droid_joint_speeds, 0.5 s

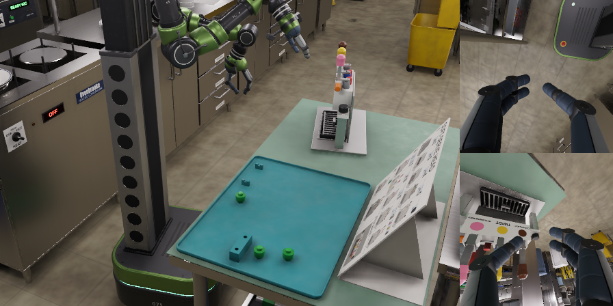R joints -38 5 118 -38 -96 -85, 508 29 1170, 40 34 -85, -54 84 9, 42, tips 0 -30 146, 12 29 147, -12 29 146. L joints 2 -27 109 0 -110 0, 249 227 910, 19 1 -98, -98 -4 -19, 20, tips 0 19 145, 12 -18 147, -12 -18 147. Torso joints 841. Base. Camera 679 -1668 1772, -21 83 -51, 97 24 0

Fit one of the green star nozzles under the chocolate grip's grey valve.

[0.34, -0.26, 0.08, 0.26, -0.05, 1.06, 0.67, 0.000, 0.000, 0.000, 0.000, 0.000, 0.000, 0.000, 0.000, 0.000, 0.00, 0.00, 0.00, 0.00, 0.00, 0.00, 0.83, 0.000, 0.000, 0.000, 0.000, 0.000, 0.000, 0.000, 0.000, 0.000, 0.000, 0.000, 0.000, 0.000]
